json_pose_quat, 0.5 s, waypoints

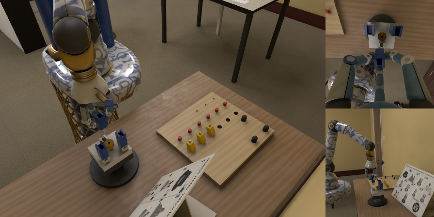R 400 -157 203, 2 1 -100, -48 -88 -2, 17, tips 0 -19 145, 16 9 145, -10 6 145. Base. Camera 873 -322 704, -54 45 -71, 66 75 -2
{"arm": {"position": [0.400, -0.157, 0.203], "rotation": [0.007, -0.969, 0.247, -0.007], "gripper": 0.017, "thumb": [0.000, -0.019, 0.145], "index": [0.016, 0.009, 0.145], "middle": [-0.010, 0.006, 0.145]}, "base": [0.000, 0.000, 0.000]}

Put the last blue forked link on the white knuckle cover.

{"arm": {"position": [0.397, -0.161, 0.181], "rotation": [0.006, -0.965, 0.263, -0.008], "gripper": 0.002, "thumb": [0.001, -0.002, 0.136], "index": [0.000, -0.009, 0.132], "middle": [-0.006, 0.002, 0.141]}}
